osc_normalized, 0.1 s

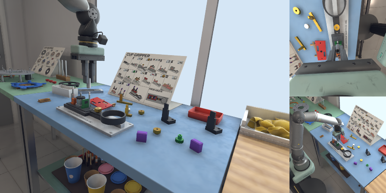R 466 -61 144, 0 0 -100, -100 -1 0, 14. Base. Camera 116 -573 246, 79 56 -25, 59 -80 8

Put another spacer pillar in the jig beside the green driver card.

[-0.001, -0.007, -0.012, 0.000, 0.000, 0.000, 0.99, 0.000, 0.000, 0.000]
